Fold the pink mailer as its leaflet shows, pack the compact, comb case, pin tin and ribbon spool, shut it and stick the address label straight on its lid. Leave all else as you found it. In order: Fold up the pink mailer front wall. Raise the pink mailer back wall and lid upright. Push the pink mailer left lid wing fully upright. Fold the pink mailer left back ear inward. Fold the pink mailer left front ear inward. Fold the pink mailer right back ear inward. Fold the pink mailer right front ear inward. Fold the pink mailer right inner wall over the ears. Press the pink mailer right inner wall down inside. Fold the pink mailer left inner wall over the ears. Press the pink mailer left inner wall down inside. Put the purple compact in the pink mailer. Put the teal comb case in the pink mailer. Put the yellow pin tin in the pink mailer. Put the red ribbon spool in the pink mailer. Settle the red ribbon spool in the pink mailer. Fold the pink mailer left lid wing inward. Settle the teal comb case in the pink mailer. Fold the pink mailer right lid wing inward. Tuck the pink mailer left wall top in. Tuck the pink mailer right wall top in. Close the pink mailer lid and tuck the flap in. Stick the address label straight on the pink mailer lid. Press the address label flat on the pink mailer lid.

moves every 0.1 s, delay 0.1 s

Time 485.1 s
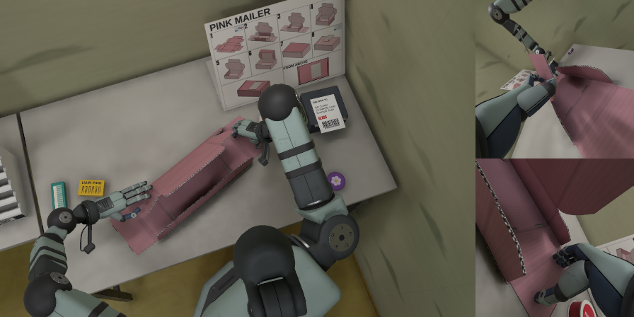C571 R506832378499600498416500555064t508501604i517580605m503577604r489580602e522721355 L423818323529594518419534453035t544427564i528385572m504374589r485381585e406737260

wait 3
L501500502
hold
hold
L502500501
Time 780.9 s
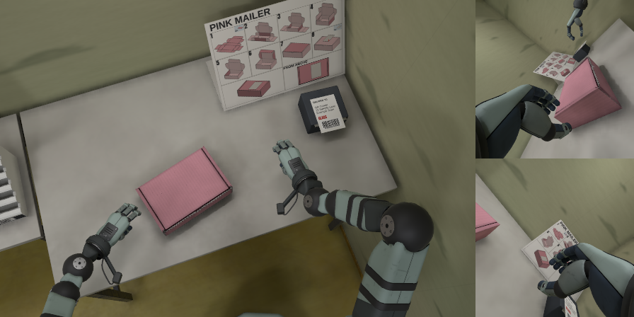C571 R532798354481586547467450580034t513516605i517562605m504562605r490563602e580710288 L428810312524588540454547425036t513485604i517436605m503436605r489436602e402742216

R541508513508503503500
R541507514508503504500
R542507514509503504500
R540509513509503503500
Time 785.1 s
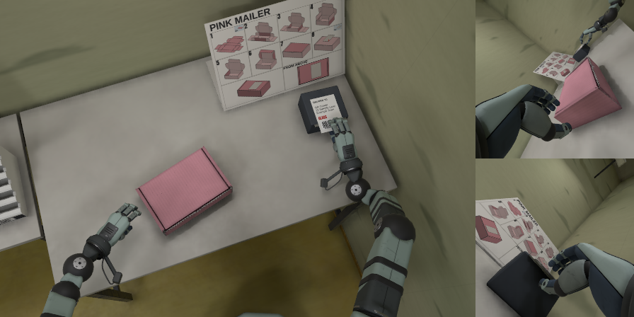C571 R569816383478547586488412546023t513521605i517556605m504557606r490557602e590766295 L428810312524588540454547425036t513485604i517436605m503436605r489436602e402741217

Rt500505500i500494500m500494500r500494500
Rt500505500i500494500m500494500r500494500
Rt500505500i500494500m500494500r500494500
Rt500505500i500494500m500494500r500494500
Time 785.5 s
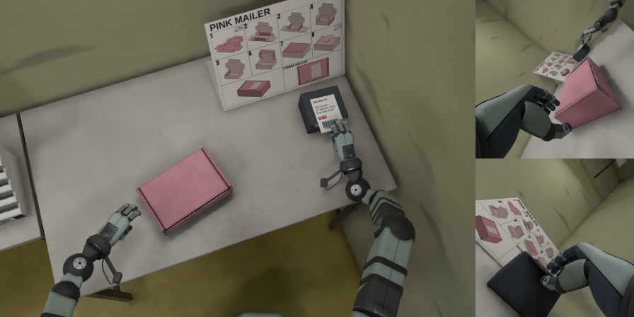C571 R569816383478547586488412546010t513527605i517549606m504550606r490550603e590767295 L428810312524588540454547425036t513485604i517436605m503436605r489436602e402741217

Rt500506500i500494500m500494500r500494500
Rt499506499i500495499m500494499r500495499
Rt499506499i500499499m500499499
Rt500507497i500495498m500498498r500495500
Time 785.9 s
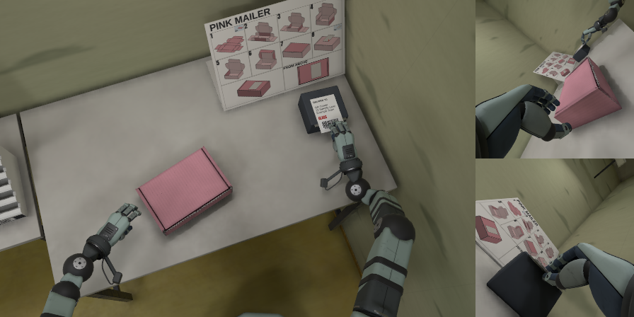C571 R569816383478547586488412545001t513531605i517544606m504545606r490543602e590766295 L428810312524588540454547425036t513485604i517436605m503436605r489436602e402741217

Rt502513495i499491497m500496498r500497499
Rt502517493i499487495m500494497
R500499499r501496498
hold
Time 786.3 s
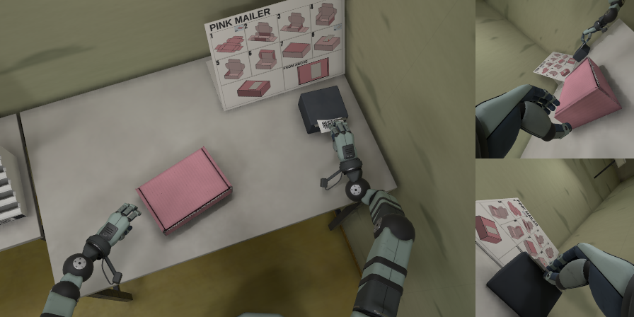C571 R569816383478547586488412545000t513534604i517543606m503544605r489542602e590767295 L428810312524588540454547425036t513485604i517436605m503436605r489436602e402741217

Ri499490496r501497499
hold
R500497498
R500495497
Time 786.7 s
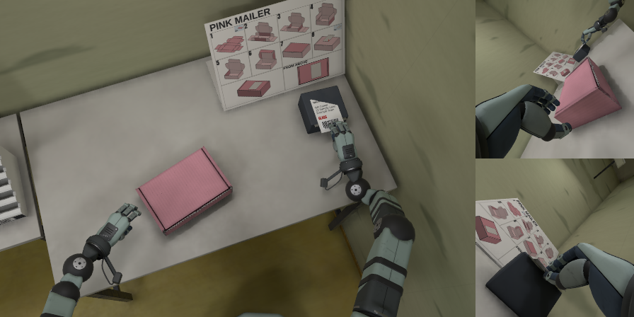C571 R569816383478547586488412545000t513534604i517543606m503544605r490542603e590766295 L428810312524588540454547425036t513485604i517436605m503436605r489436602e402741217

R500493496
R500493497
R501494497
R501493497
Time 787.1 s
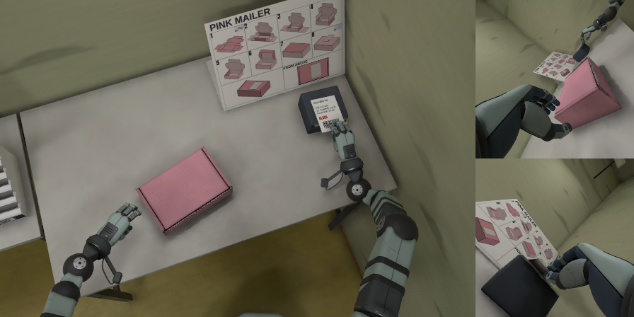C571 R570814382478547586488412545000t513534604i517543606m503543604r490542602e592764295 L428810312524588540453547425036t513485604i517436605m503436605r489436602e402741217

R501493497
R500493497m500497499r500497498
R500493496
R500493496
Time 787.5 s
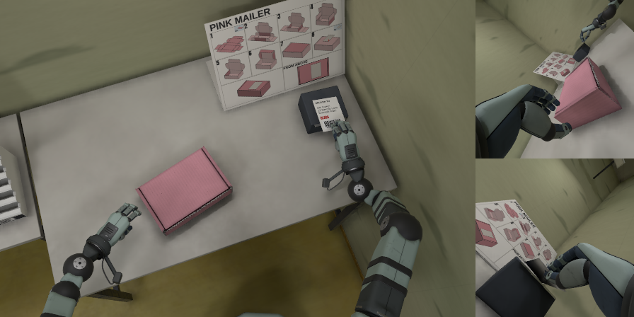C571 R570811381478547586488412546000t513534604i517543606m503542604r490540601e593761294 L428810312524588540454547425036t513485604i517436605m503436605r489436602e402741217

R500494496
R500494496
R500493496
R500493497i500489495r500499500
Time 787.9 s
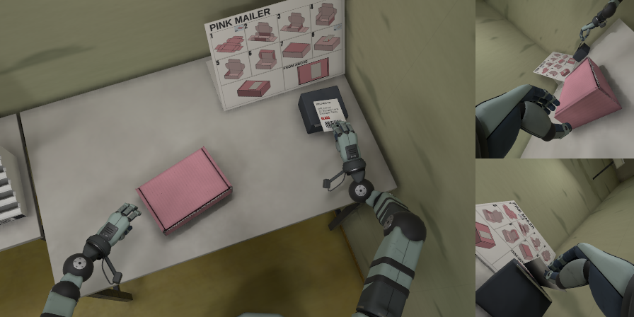C571 R570809380478547586488412546000t513535604i517543606m503542604r490540601e594759294 L428810312524588540454547425036t513485604i517436605m503436605r489436602e402741217

R500494496
R500493496
R501493496
R501493497i498490496m500498499r501497498
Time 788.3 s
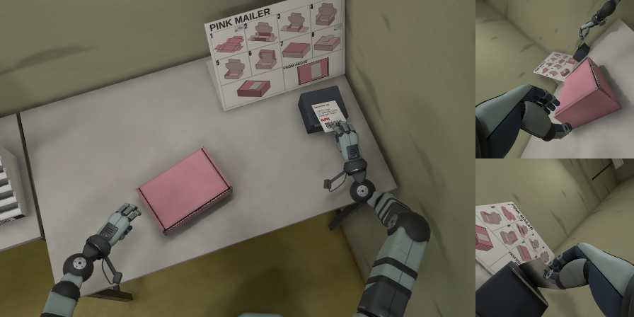C571 R570807379478547586488412546000t514535604i519542605m503542605r489541602e596757294 L428810312524588540454547425036t513485604i517436605m503436605r489436602e402741217

R500493497
R499493496
hold
hold
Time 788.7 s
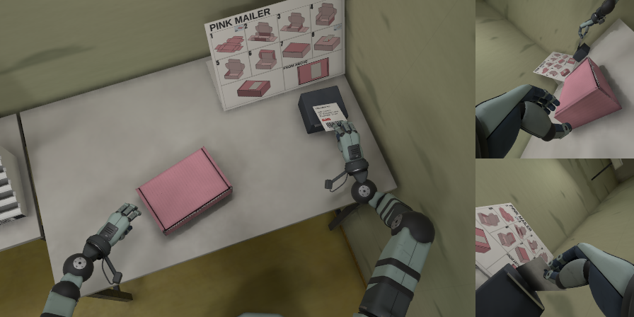C571 R570805378478547585488412546000t514535604i519542606m503542604r490540601e597755293 L428810312524588540454547425036t513485604i517436605m503436605r489436602e402741217

R500498498
hold
Lt500501500i500499500r500499500
R498489497t500514494i497489495r500499499 L500499500499500501500t500505500i500495500m500496500r500496500
R496476494 L501498502498499502500t500508500i500492500m500492500r500492500
R489472491 L502497503497499502500t500510500i500490500m500490500r500490500
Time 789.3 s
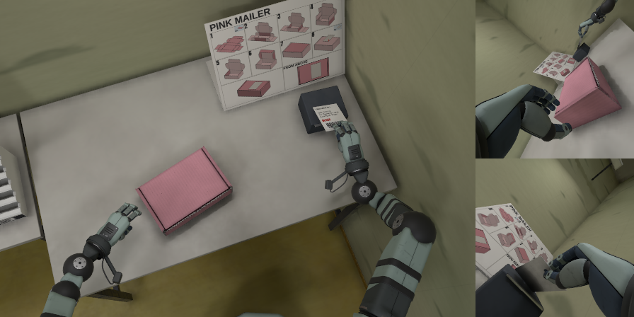C571 R570802378478547586488412546000t514535604i518542606m503542604r490541601e599750292 L428810312523589539453546424041t512487604i518433605m503434605r489433602e402740217

R481478491499499499500 L501497502497499502500t500511500i500490500m500489500r500489500
R474486491498497499500 L501497503497499502500t500511500i500489500m500489500r500489500
R469491489498496499500 L501497503497499502500t500511500m500489500r500491500
R468494487498496498500 L502498503497499502500t500511499i500493500m500489500r500490500
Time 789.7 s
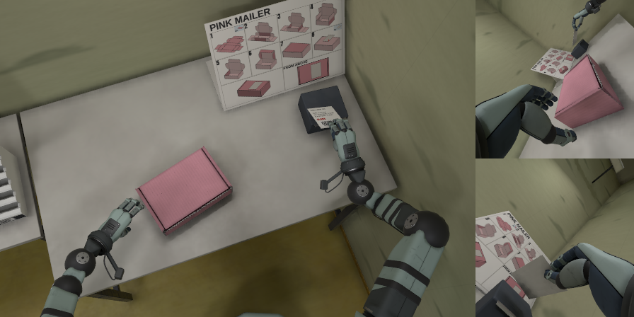C571 R561794374477549584486413547000t513535604i516543605m503542604r490541601e599743292 L429809314520591535453541422068t512501604i518420606m503420605r489419602e404738220

R467494487498496498500 L502497503497499502500t500508499i500495499r500492500
R467494486498496499500 L502497503497500502500i500494499
R466494487498495499500e491493504 L501498502497500502500i500497499
R466494487498495498500 L502498503497499502500
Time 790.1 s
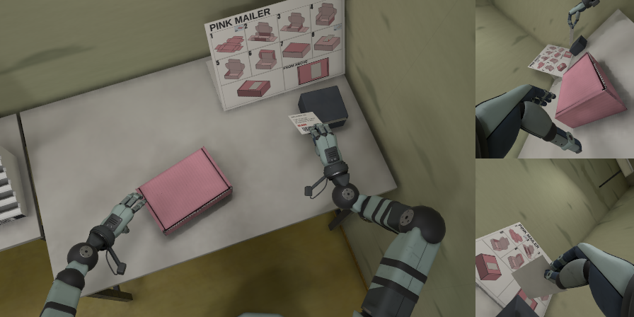C571 R547792369473552581482415549000t513535604i516543605m503542604r490541601e595740294 L429809316517593531452536420080t512510603i518414605m503411605r489410602e406736222

R466494487497496498500 L502497504497499502500
R468495487498496499500 L502497504497499503500
R470496486500496500500 L502498503497499503500
R471499485501495500500 L502498503497499502500
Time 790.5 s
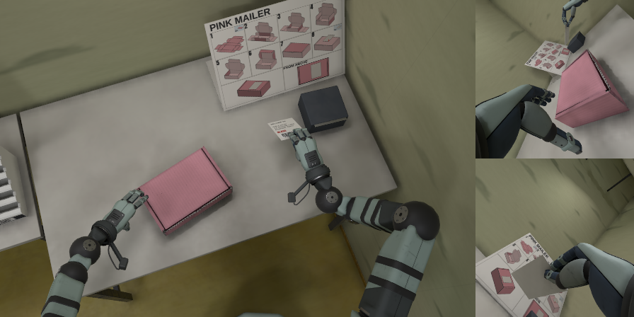C571 R533790364469555578477417550000t513535604i516543605m503542604r490541601e590737296 L430808318513595527452530417080t512510603i518411604m503411605r489410602e409733225

R470501484501495500500e485508508 L502497503497499502500
R469503484501495500500e489515507 L502496503497499502500
R469503484502496500500t500513495i500488495e492520505 L501497503497499502500e506499507
R469504484502496500500e492523504 L502499502497499502500
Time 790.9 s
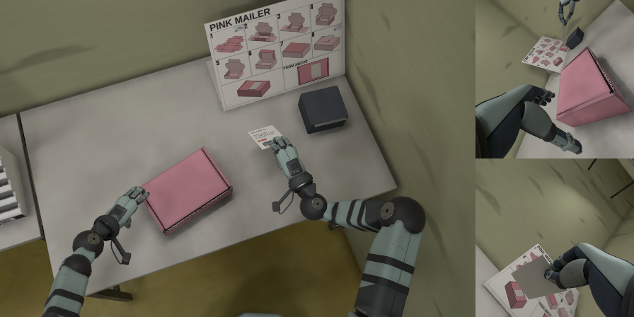C571 R520791358464554576474416547000t513535604i516543605m503542604r490541601e585742299 L430807319510597523453525415080t512510603i518411604m503411605r489410602e411731227

R467504484502495500500e491523504 L502498503497499502500e507500506
R468501484502495501500e489521504 L502496504498499503500
R468502483502496501500e489522503 L503500503497499502500e509502507
R469499484502496501500e488520503 L502496504497500502500
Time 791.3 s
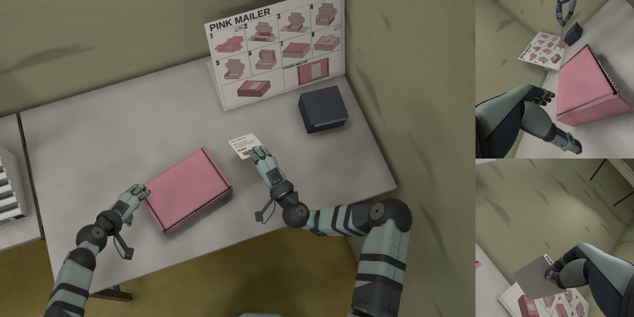C571 R506792352459552575471415543000t512536604i514543605m503542604r490540601e581751300 L431806321506598519453519414080t512510603i518411604m503411605r489410602e414729230

R468502482502495500500e488523502 L502500502496500502500
R468501481502496501500m501499500r500500501e486524501 L501496503497499502500
R470506479502497501500e483529500 L502498502497499503500
R471508480502497500500i502487494r500499500e482530498 L501498503497499503500
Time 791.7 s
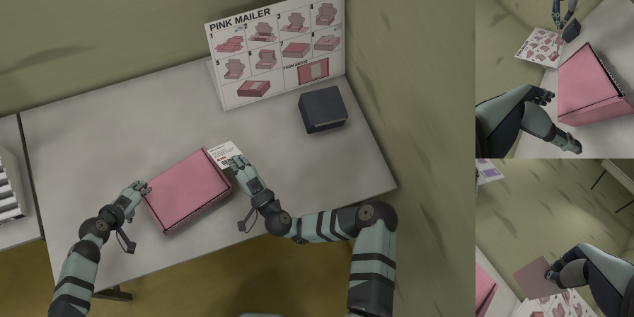C571 R492794345454549574470413539000t512536604i514543605m503543605r489541602e575762300 L432807323503599514454513412080t512510603i518411604m503411605r489410602e417729232

R471508481502498500500e481530496 L502497504497499502500
R472509481503498501500r501497499e480531494 L502498503497499502500
R473510481503498501500t499513494i497490495e481532492 L502499503497499502500
R473509481502498501500e482530491 L502498503497499502500
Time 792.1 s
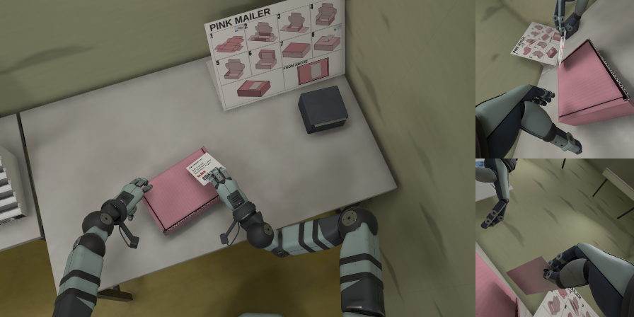C571 R479798337452546574469412535000t514534604i521541605m504543605r489542603e568775298 L432806324499600509454508411080t512510603i518411604m503411605r489410602e421728235

R472508481502498501500e481529489 L502498503497499502500
R479504486 L502498502498500502500
R491501493501499500500
Re500503499
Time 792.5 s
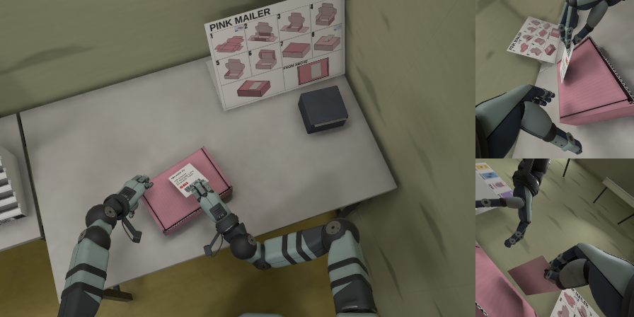C571 R469801331450544574469411533000t513535604i519542605m504543605r490541602e562783295 L433805326497600505455503411080t512510603i518411604m503411605r489410602e424728237

hold
hold
hold
hold
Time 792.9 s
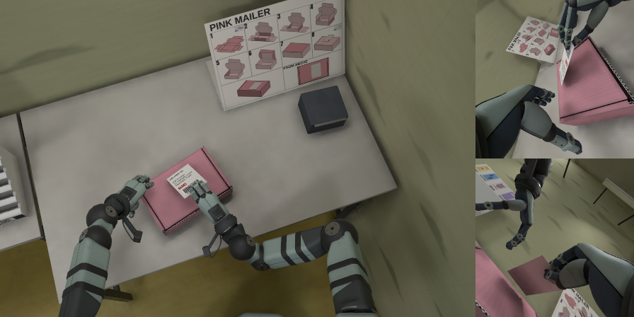C571 R469801331449544574469411532000t513535604i519542605m504543605r490541602e562784295 L433805326497600505455503411080t512510603i518411604m503411605r489410602e424728237

Ri498489495r500496498
R501500499 L499500498
hold
R501500499
hold
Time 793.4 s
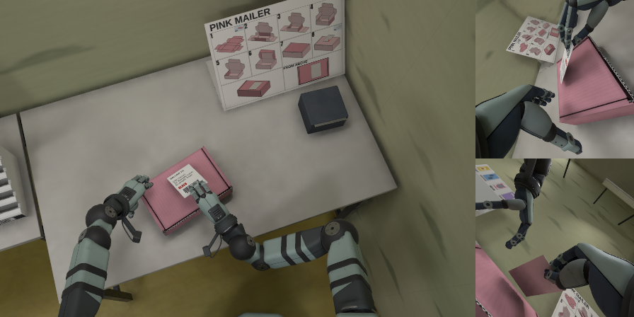C571 R470801331449544574469411532000t513535604i518542605m504542605r489540602e562784295 L433806326497600506455503411080t512510603i518411604m503411605r489410602e423728237

hold
R500501499502501500500
R500504499504502500500e495510494
R499505499505502500500
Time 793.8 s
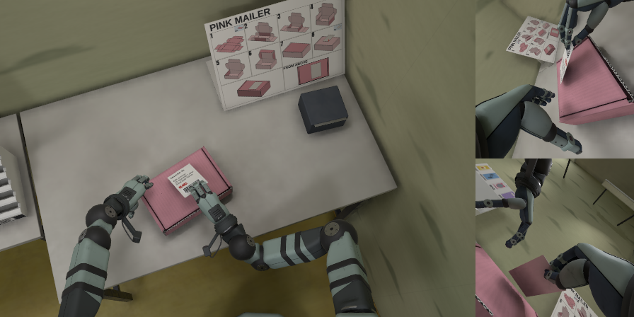C571 R470802331450542576469410530000t513535604i518542605m504542605r489540602e561786294 L433806326497600505455503411080t512510603i518411604m503411605r489410602e423728237

R500504500505503500500e495513493
R500504500505502500500
R500504499504502500500e496512492
R500502500
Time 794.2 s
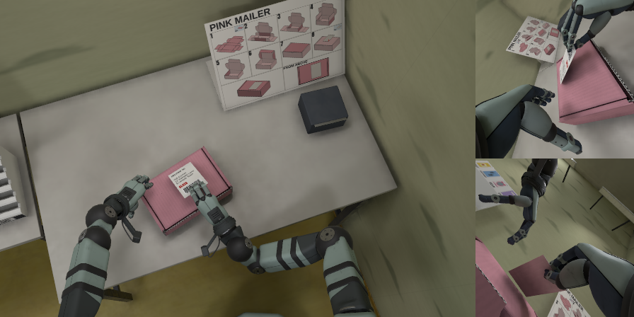C571 R469804332453537580470408525000t513535604i518542605m504542605r489540602e560790291 L433806326497600505455503411080t512510603i518411604m503411605r489410602e423728237

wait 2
L500499499
R501499499501500500500t500512495r501496498 L501499499
R501500499 L506500503500499500500
R500502499502500501500e500506496 L511501507
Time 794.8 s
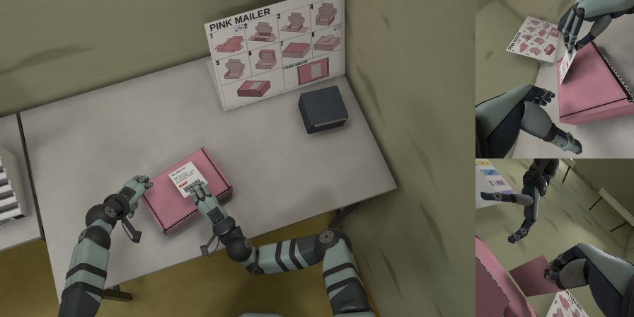C571 R469804332453537581470408524000t513535604i518542605m504542605r489540602e560791290 L433806326497600505455503411080t512510603i518411604m503411605r489410602e423728237

R501502499502499502500 L514501509499499501500
R502502499502499501500e502508494 L514501509
R502502499502500501500 L514501509500499501500
R501503498502500501500e500508494 L515502508500499501500
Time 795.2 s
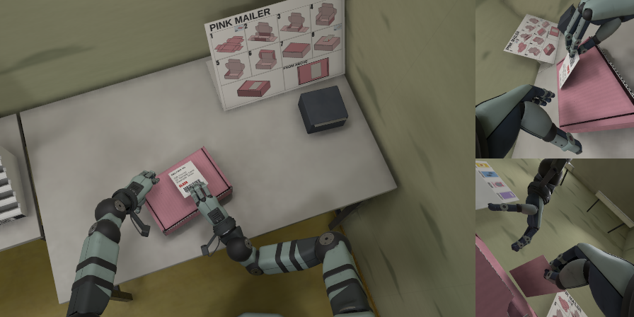C571 R470805332452534581471407521000t513535604i518542605m504542605r489539601e560794288 L438807330496600504456502410080t512510603i518411604m503411605r489410602e429730241

R500501497502499501500 L514501508500499501500
R501502498502499501500e501507495 L513502509499499501500
R502502499503500502500 L513502509499499501500
R502503499e500508493 L513504508499499501500
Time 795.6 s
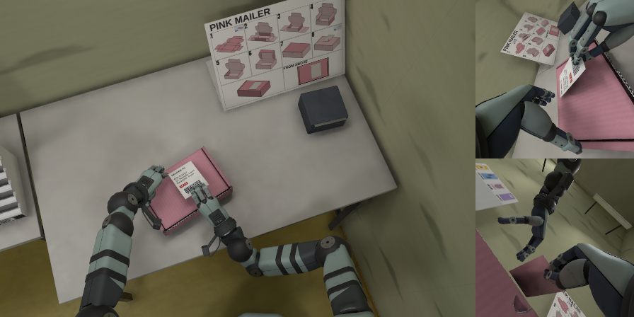C571 R470807332451530582473406519000t513535604i518542605m504542605r489539601e560797286 L444808334494600503457500410080t512510603i518411604m503411605r489410602e435733245

R501501498502500501500 L511506507
R501502498502499501500e500506494 L510508507
R500503498502499501500 L510510507499500501500
R500504498 L509509506
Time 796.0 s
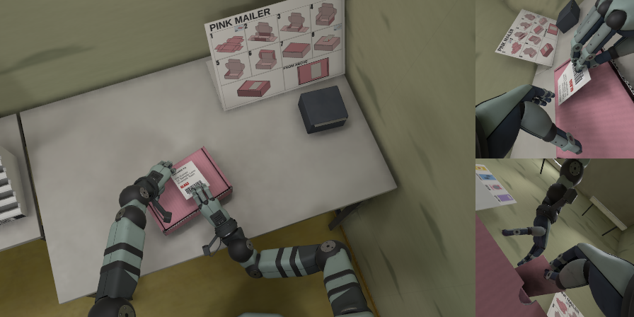C571 R470808332450527582474405516000t513535604i518542605m504542605r489539601e561800283 L449811338493600502458499409080t512510603i518411604m503411605r489410602e441738249

R500502498501500501500 L506505503
hold
hold
hold
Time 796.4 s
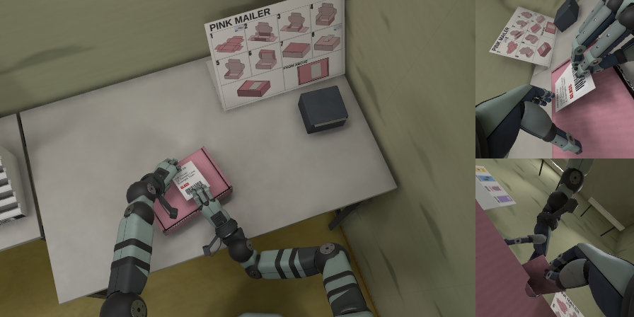C571 R470809332450526583475404515000t513535604i518542605m504542605r489539601e560800283 L451813340493600501458498409080t512510603i518411604m503411605r489410602e443740250

L500499498
hold
L501500498
L502500497
L502501496
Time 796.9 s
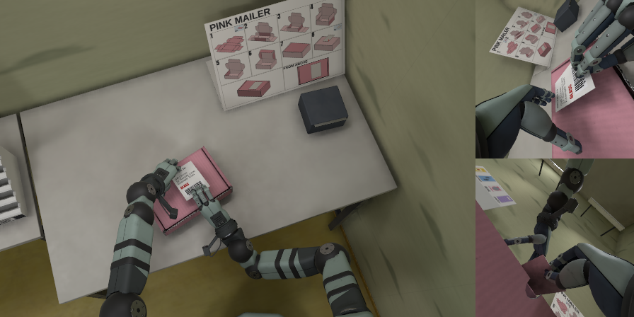C571 R470809331450526583475404515000t513535604i518542605m504542605r489539601e560800283 L451813340493600501458498409080t512510603i518411604m503411605r489410602e442740250

L501501497
R500499499 L500501498
L500501498
Ri498488494r501496498 L500501498
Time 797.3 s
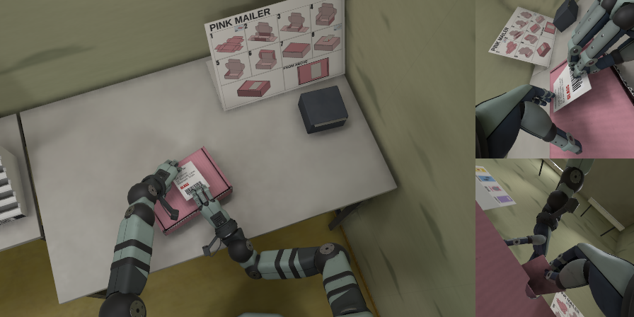C571 R470809332450526583475404515000t513535604i518542605m504542605r489539601e560800283 L451814339493600501458498409080t512510603i518411604m503411605r489410602e442740250

L500501498
L500501498
L500501498
L500501498
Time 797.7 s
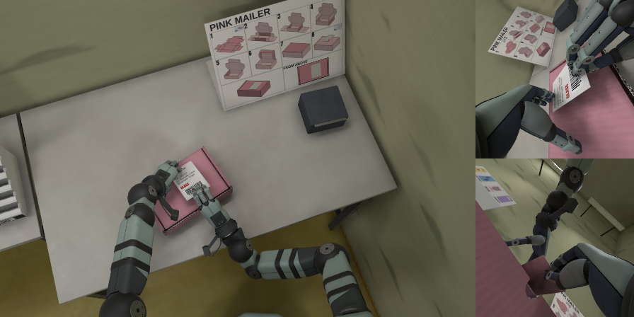C571 R470809331450526583475404515000t513534604i516542605m504542605r489539601e560800283 L451815339493600502458498409080t512510603i518411604m503411605r489410602e442740250

Ri500489495
hold
hold
Rt500507498i501494498r501498499
R501498499t501500500i501500500m500499500r500499500e502503498 L500501498
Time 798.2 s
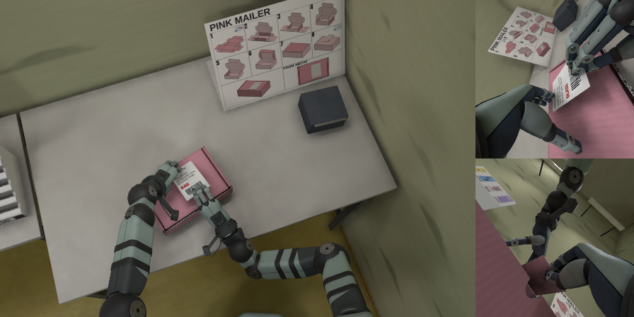C571 R470809331450526583475404515000t513534604i516542605m504542605r489539601e560800283 L451815339493600502458498409080t512510603i518410604m503411605r489410602e442740250

R500497499t500499500m500501500r500501500
R500496499i500501500e502504497
R501496498t500500499m500502500r500501500
R503498496t500500499i500501500m500502500r500502500 Li500501500
